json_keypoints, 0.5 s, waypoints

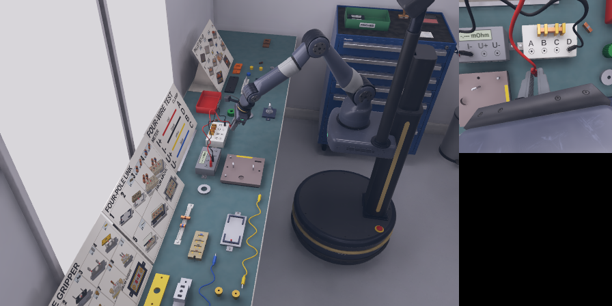R 628 189 121, 39 -5 -92, 22 -97 15, 11. Base. Camera 330 1765 1335, 15 -74 -65, -98 -19 0
{"arm": {"points": [581.6, 195.4, 231.2, 624.4, 204.2, 118.3, 631.2, 174.1, 122.9]}, "base": [0.0, 0.0, 0.000]}

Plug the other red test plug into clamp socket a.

{"arm": {"points": [591.5, 193.9, 210.9, 669.3, 203.6, 119.5, 670.1, 183.6, 120.2]}}
